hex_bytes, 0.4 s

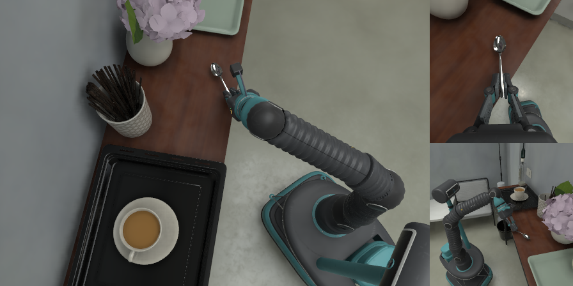R 41 878 377, -27 77 58, 91 0 42, 7. Camera 1909, 0 96 27, 100 0 0

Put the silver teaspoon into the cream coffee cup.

8D17CD6AD800800800FFF
